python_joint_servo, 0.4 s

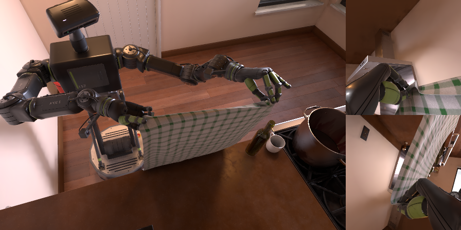R joints 109 6 -82 75 32 -25 -89, 607 180 1459, 65 41 64, 23 70 -68, 0, tips 14 38 125, 21 49 125, 4 48 126, -13 47 122, -27 48 109. L joints 79 55 -24 76 18 -43 45, 631 562 1459, 91 22 -35, -24 -42 -88, 0, tips 15 -36 125, 22 -51 126, 3 -52 126, -12 -47 122, -27 -90 109. Torso joints 472. Camera 929 140 1946, -55 20 -81, 30 95 3
right.servo_j([1.902, 0.100, -1.428, 1.314, 0.565, -0.440, -1.560])
right.gripper.move(0.000)
right.move_thumb(0.014, 0.038, 0.125)
right.move_index(0.021, 0.049, 0.125)
right.move_middle(0.004, 0.048, 0.126)
right.move_ring(-0.013, 0.047, 0.122)
right.move_little(-0.027, 0.048, 0.109)
left.servo_j([1.378, 0.963, -0.420, 1.319, 0.318, -0.750, 0.793])
left.gripper.move(0.000)
left.move_thumb(0.015, -0.036, 0.125)
left.move_index(0.022, -0.051, 0.126)
left.move_middle(0.003, -0.052, 0.126)
left.move_ring(-0.012, -0.047, 0.122)
left.move_little(-0.027, -0.090, 0.109)
torso.move(0.472)

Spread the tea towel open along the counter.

right.servo_j([1.925, 0.099, -1.426, 1.299, 0.580, -0.420, -1.568])
right.move_thumb(0.015, 0.049, 0.122)
right.move_index(0.021, 0.045, 0.124)
right.move_middle(0.004, 0.045, 0.125)
left.servo_j([1.416, 0.953, -0.423, 1.301, 0.324, -0.745, 0.766])
left.move_thumb(0.016, -0.052, 0.120)
left.move_index(0.020, -0.042, 0.122)
left.move_middle(0.004, -0.047, 0.124)
left.move_ring(-0.012, -0.048, 0.122)
left.move_little(-0.028, -0.090, 0.109)
